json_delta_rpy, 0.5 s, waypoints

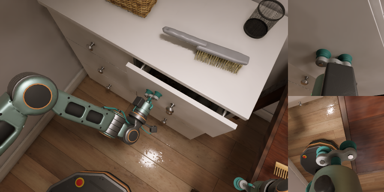R 530 -349 806, 0 0 -100, 0 -100 0, 40. L 681 25 680, 100 0 0, 0 -76 65, 40. Camera 436 -72 1381, 28 17 -95, 54 -84 1

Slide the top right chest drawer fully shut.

{"right": {"position": {"x": 0.2, "y": 0.1, "z": -0.2}}, "left": {"position": {"x": 13.9, "y": 0.1, "z": 0.0}}}
